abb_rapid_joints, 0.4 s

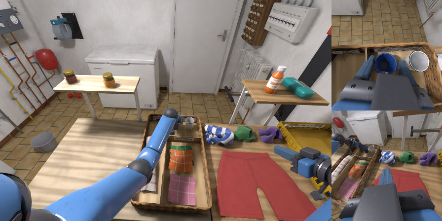R joints 39 16 131 57 -105 -32, 511 -333 287, 75 43 -50, 50 -86 0, 0. L joints -10 39 61 -3 -61 5, 789 99 80, 63 -6 -78, -10 -100 0, 69. Torso joints 627. Base. Head 13 41. Camera 113 18 761, 73 16 -66, 22 -98 0
T_ROB_R: MoveAbsJ [39.0,16.0,130.9,56.7,-104.6,-32.1], vmax, fine, tool0;
T_ROB_R: g_MoveTo 0.0;
T_ROB_L: MoveAbsJ [-10.2,39.4,60.9,-3.3,-61.3,5.2], vmax, fine, tool0;
T_ROB_L: g_MoveTo 68.7;
Set_torso [627.1];
Set_base [0.0,0.0,0.0];
Set_head [12.6,41.2];

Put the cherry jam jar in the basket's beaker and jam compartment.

T_ROB_R: g_MoveTo 3.0;
T_ROB_L: MoveAbsJ [-10.6,36.1,71.7,-3.5,-68.7,5.1], vmax, fine, tool0;
Set_base [0.0,0.2,0.0];
